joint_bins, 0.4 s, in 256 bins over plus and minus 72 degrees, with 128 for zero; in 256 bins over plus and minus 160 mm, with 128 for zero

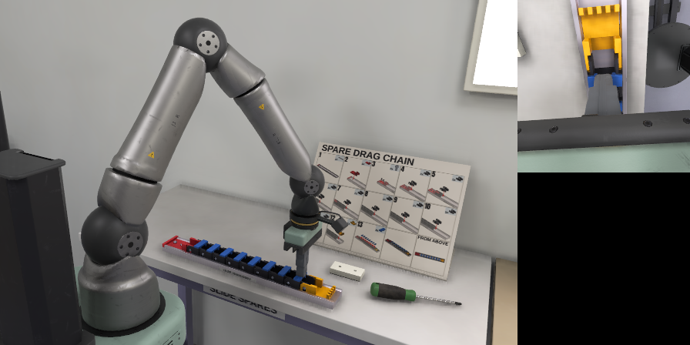R joints 16 25 -23 125 18 33 40, 372 -238 53, 0 0 -100, -100 2 0, 0. Torso joints 530. Base. Camera -469 -567 603, 83 45 -32, 48 -88 2

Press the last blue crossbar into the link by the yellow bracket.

128 127 128 128 127 129 128 1 129 128 128 128
